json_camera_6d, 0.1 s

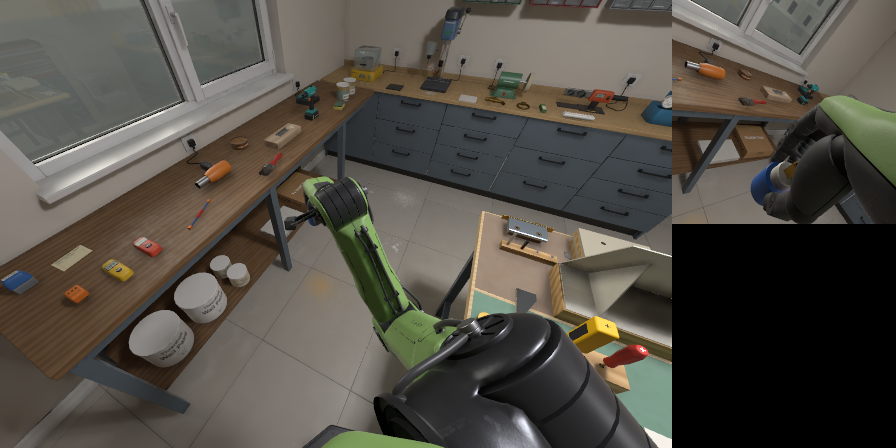R -51 -28 615, -8 46 88, -26 -86 43, 27, tips 15 24 124, 24 66 126, 7 66 125, -10 43 56. Base. Head -33 46. Camera 805, 0 -70 -72
{"arm": {"position": [-0.051, -0.028, 0.615], "rotation": [-0.961, 0.198, -0.191, -0.263, -0.863, 0.431], "gripper": 0.027, "thumb": [0.015, 0.024, 0.124], "index": [0.024, 0.066, 0.126], "middle": [0.007, 0.066, 0.125], "ring": [-0.010, 0.043, 0.056]}, "base": [0.000, 0.000, 0.000], "head": [-0.581, 0.801]}

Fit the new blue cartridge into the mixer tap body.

{"arm": {"position": [-0.051, -0.029, 0.615], "rotation": [-0.962, 0.197, -0.191, -0.263, -0.863, 0.432], "gripper": 0.013, "thumb": [0.018, 0.044, 0.119], "index": [0.022, 0.056, 0.122], "middle": [0.006, 0.057, 0.122], "ring": [-0.010, 0.043, 0.056]}, "base": [-0.048, -0.002, 0.066], "head": [-0.578, 0.800]}
